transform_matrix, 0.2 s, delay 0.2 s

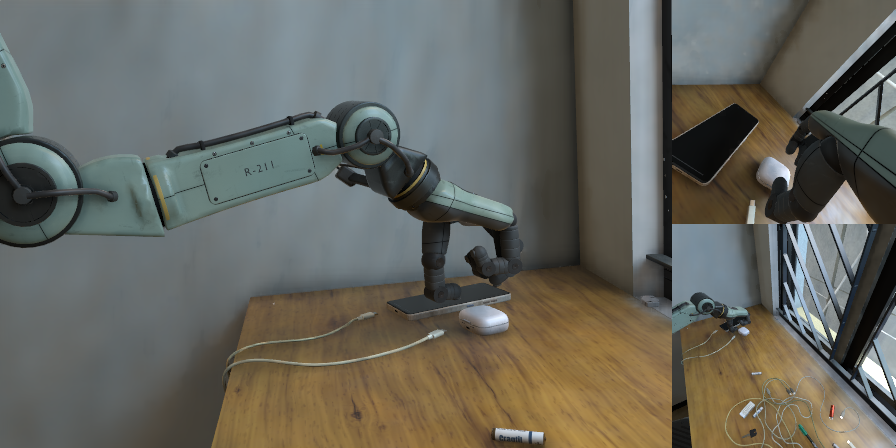R 610 -268 46, 10 -5 -99, 89 -44 12, 26, tips 22 25 129, 22 87 131, 8 52 90, -14 48 79. Camera -128 -731 302, 72 67 -18, 67 -74 -9
matrix: 0.446 0.889 0.104 0.610 0.895 -0.443 -0.050 -0.268 0.001 0.115 -0.993 0.046; gripper: 0.026; thumb: 0.022 0.025 0.129; index: 0.022 0.087 0.131; middle: 0.008 0.052 0.090; ring: -0.014 0.048 0.079

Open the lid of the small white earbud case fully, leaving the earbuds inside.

matrix: 0.446 0.889 0.106 0.610 0.895 -0.443 -0.055 -0.270 -0.001 0.119 -0.993 0.041; ring: -0.014 0.048 0.080
